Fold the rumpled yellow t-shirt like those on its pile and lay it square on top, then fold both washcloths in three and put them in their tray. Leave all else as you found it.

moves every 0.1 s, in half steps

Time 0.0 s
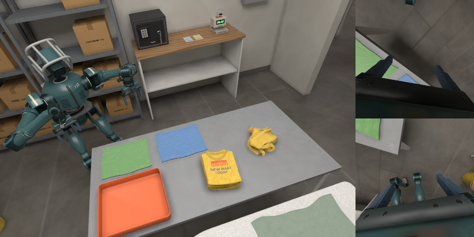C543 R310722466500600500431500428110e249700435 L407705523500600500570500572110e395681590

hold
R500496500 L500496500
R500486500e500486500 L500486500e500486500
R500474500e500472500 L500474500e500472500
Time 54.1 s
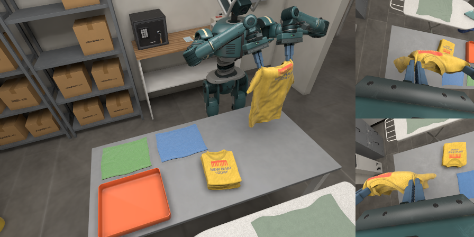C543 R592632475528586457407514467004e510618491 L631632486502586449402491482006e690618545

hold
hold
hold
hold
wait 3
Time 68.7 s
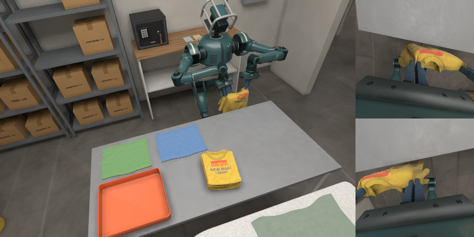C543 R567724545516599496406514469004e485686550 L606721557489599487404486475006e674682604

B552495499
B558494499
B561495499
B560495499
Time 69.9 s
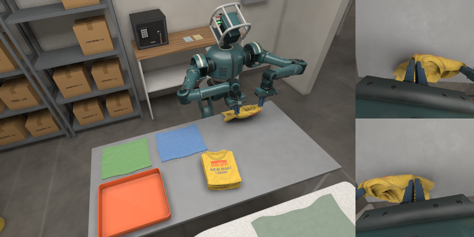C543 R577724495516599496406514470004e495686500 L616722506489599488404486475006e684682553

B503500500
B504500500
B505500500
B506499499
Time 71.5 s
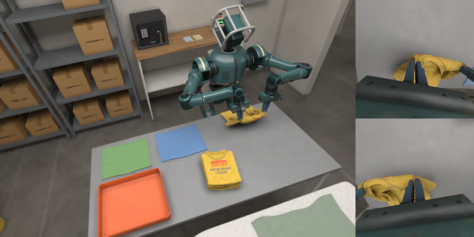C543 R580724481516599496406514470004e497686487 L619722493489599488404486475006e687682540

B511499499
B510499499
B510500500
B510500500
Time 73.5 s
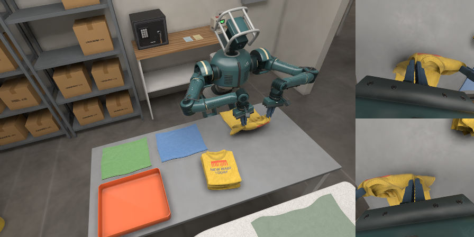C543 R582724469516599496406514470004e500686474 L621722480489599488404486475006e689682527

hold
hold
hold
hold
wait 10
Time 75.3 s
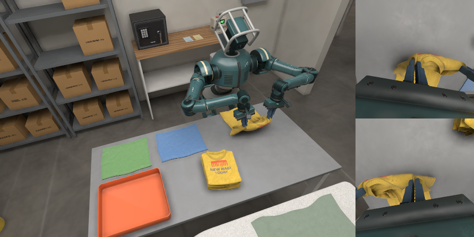C543 R583725467516599497406514470004e501687474 L622723479488599489404486475006e689683527

R511514485504500501500 L511514487504500501500
R511516485507498503500 L513518485507500503500
R510516483507498503500 L514520482507500503500
R510516481507500503500 L514520480507500503500
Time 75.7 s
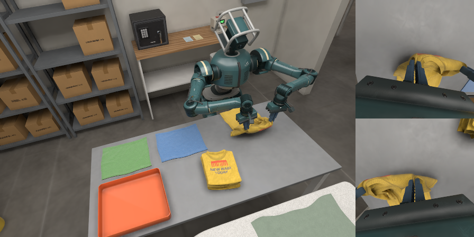C543 R586729464514599503406514470004e505688473 L625727475487599494404486474006e689685526

R513516478507500503500 L516518480507500503500
R515518478509500502500 L516520480509500502500
R517520476509500502500 L515520478509500502500
R516520474509498502500 L515518478509500502500
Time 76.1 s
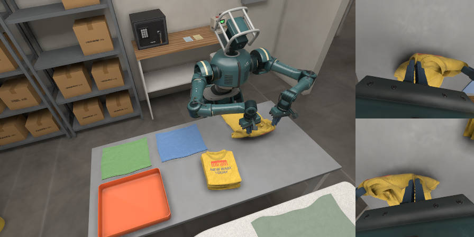C543 R589733459512599509405514471004e510690472 L629731470485599501405486474006e687687525

R516520474509498502500 L517518477509500502500
R516520474509500504500 L519518475509500502500
R515518474509500504500 L516520474509500502500
R515518476509498502500 L516520474509500502500
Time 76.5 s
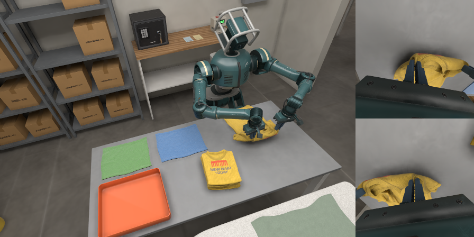C543 R593737453509598517405514471004e518691471 L633736465483598508405486473006e684689522

R515518474511498504500 L517518476511502504500
R513516474513500505500 L519518475513502503500
R513514476511500504500 L516518474513500503500
R513514478511500504500 L513516474511500504500
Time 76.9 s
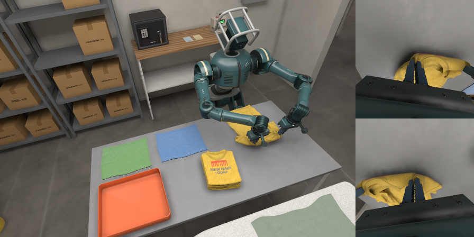C543 R596741447506596526405514472004e528692471 L636740459480596518405486472006e678690518

R514512480511500504500 L513516474511502504500
R514512480511498504500 L513516476511502504500
R512512479509498502500 L512514479509500502500
R510512481507500503500 L512512479509500502500
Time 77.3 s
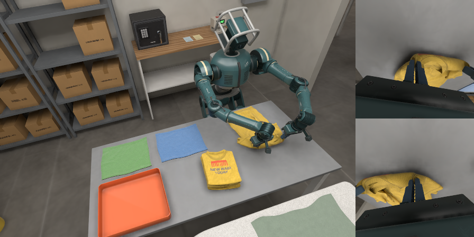C543 R599744443504594535405514472004e539691473 L639743454478594526405485472006e670691513

R507512484507500503500 L512510481509500502500
R507510484507500503500 L511510485507500503500
R507508486507500503500 L509508488506500501500
R504506491505500503500 L506506488504500501500
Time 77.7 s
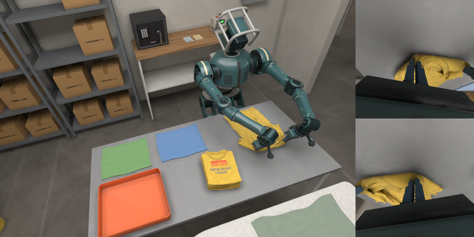C543 R600746440502591540405514473004e554690477 L642745451476591532406485471006e660690508

R501502496e555490526
Re523496511
hold
hold
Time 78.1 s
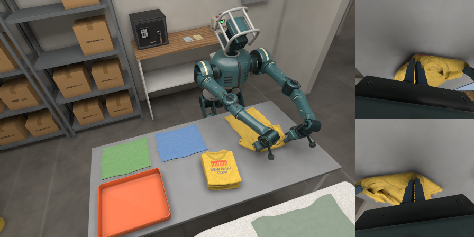C543 R600746439501591541405513473004e561688481 L642746450475591533406485471006e657690507

hold
hold
R500500500500500500526 L500502500502500500525
hold
L500500500
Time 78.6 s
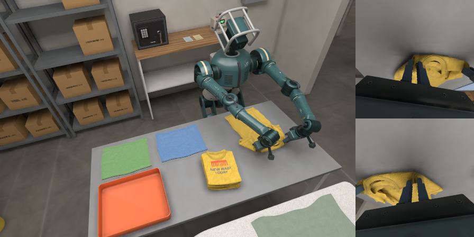C543 R600746439501591541405513473019e561688481 L642746450475591533406485471017e656690506

hold
hold
hold
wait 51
R500498500e488500494 L500496498498500500500
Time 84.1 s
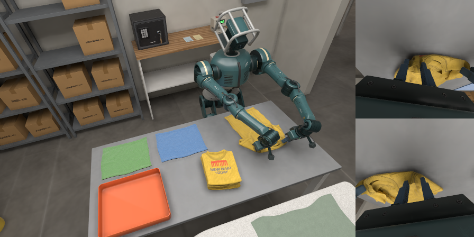C543 R600746439501591541405513473030e561688481 L642746450476591533406485471031e656690507

R501494498498500499500e480500486 L501494496498500499500
R501492496e475498489 L501492496496500499500
R501492496496500499500e474500487 L501490496496500499500
R501490496496500499500 L503488495496500499500
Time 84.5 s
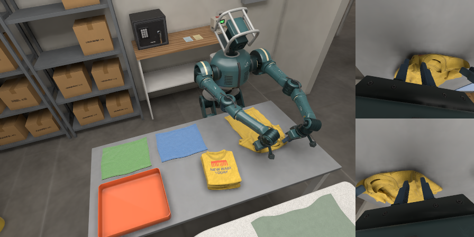C543 R601745438501592539405513472030e556688478 L642744449476592531405485471031e658689507

R501486496495500497500 L501486496496500499500
R499486496495502497500 L501488498496500499500
R500482498496502499500 L501486496494500499500
R496480499494500499500 L501484498493500497500
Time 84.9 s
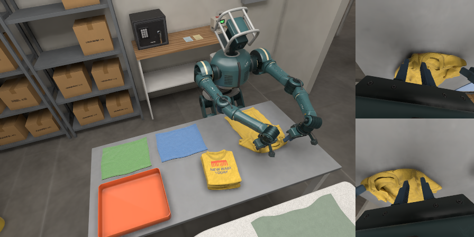C543 R601741438503593535405514473030e550688475 L642741448477593527405485472031e661688508

R495480497493500497500 L502480500493500497500
R495478497493500497500 L500478498493500497500
R497476497493500497500 L500478500491500498500
R493476497493500496500 L501478504492502500500
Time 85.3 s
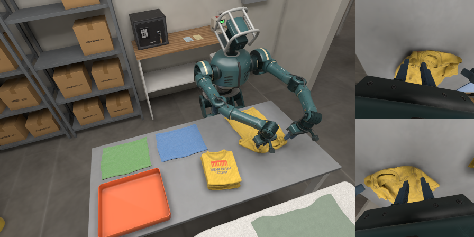C543 R600736437505595530405514472030e543686473 L642737448479595522405486473031e666686510

R490476500491502496500 L503476505490504500500
R482474502491502496500 L507474511489504498500
R476472503493500496500 L510472516489504498500
R471470507493500496500 L514472517490504500500
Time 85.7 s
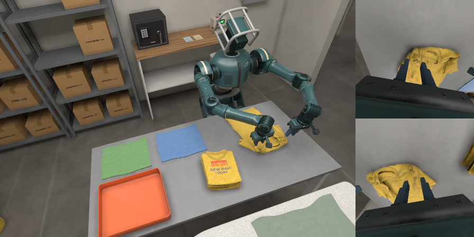C543 R596731437508597524405515472030e533684471 L644731450481597514404484477031e674684515

R467470510491500496500 L517474521490504500500
R462472513491502496500 L518474527491504498500
R458474514493502496500 L519472528491504498500
R457472516493500497500 L519470528492504500500
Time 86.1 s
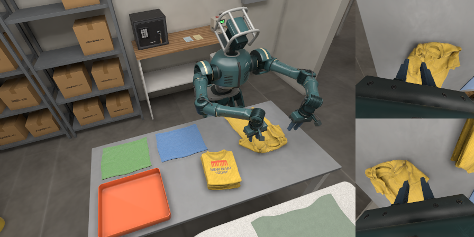C543 R588724440512598516406516471030e518683470 L648725456482598507403484481031e684682521

R457472516493500497500 L519470530492504500500
R456474514493500497500 L520472532492502500500
R454476513495500497500 L520472532492502500500
R456476514495500497500 L519474528494504499500
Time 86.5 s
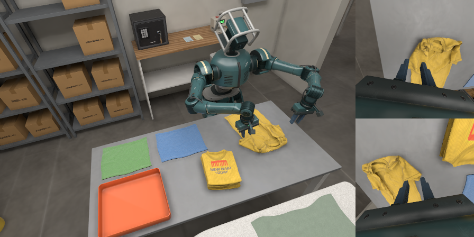C543 R578718443514598511406517471030e506681472 L652718463483598501403483484031e692680529

R460478515495500497500 L518478527494504499500
R464480514496500499500 L518480525494502499500
R468482512496502499500 L518480525496502499500
R472484511496502499500 L515482521496502499500
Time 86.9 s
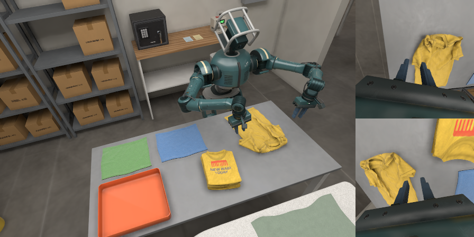C543 R569714446516599507406517471030e496680475 L656713468483599496402483487031e697679536

R478488509498500499500 L512488518
R487494507 L507494511
L503498503500500500500
R500500500 L500500500
